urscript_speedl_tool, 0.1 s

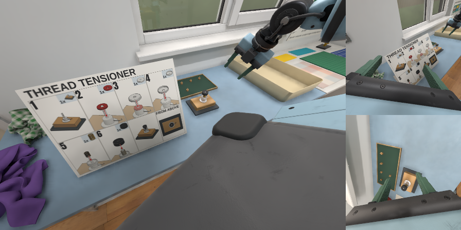R 261 252 462, -20 91 35, 70 39 -60, 66. L -294 91 30, 17 28 94, 88 38 -28, 110. Base. Head -42 50. Camera 1200, 0 76 64, 100 0 0

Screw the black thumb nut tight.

speedl(in_tool([0.000, 0.000, 0.000, 0.00, 0.00, 0.00]), a=5) # right
rq_move(102) # right
speedl(in_tool([0.000, 0.000, 0.000, 0.00, 0.00, 0.00]), a=5) # left
rq_move(0) # left
set_base([0.000, 0.000, 0.00])
set_head([0.00, 0.00])
